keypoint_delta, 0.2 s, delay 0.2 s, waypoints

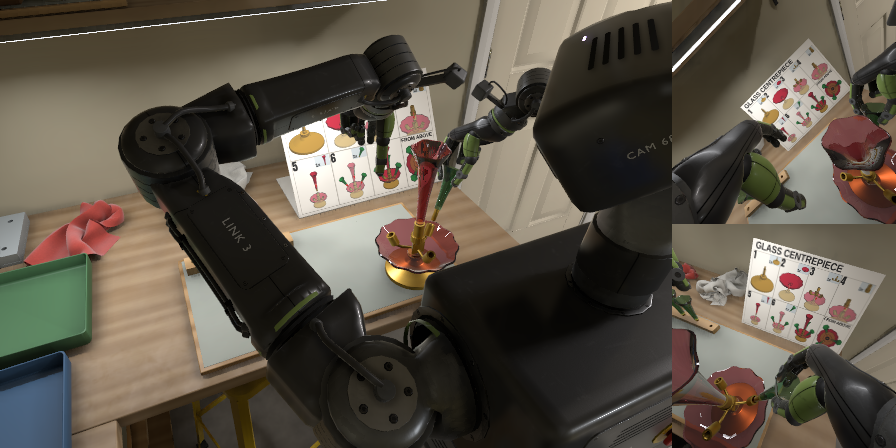R 229 505 763, -30 89 -33, -41 19 89, 20, tips 15 28 124, 23 62 125, 6 63 125, -11 43 56, -22 42 51. L 63 404 688, 0 100 5, 20 5 -98, 81, tips 15 0 125, 24 -96 126, 6 -94 125, -10 -40 66, -21 -39 60. Base. Camera 700, 0 63 77, 100 0 0

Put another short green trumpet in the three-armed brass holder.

R500499500495504514507498487t501511498i499492497m500492496r500500500l501499501 L412542509501498504497500491t500499500i500503500m500502500r500500500l500499499 B500500500
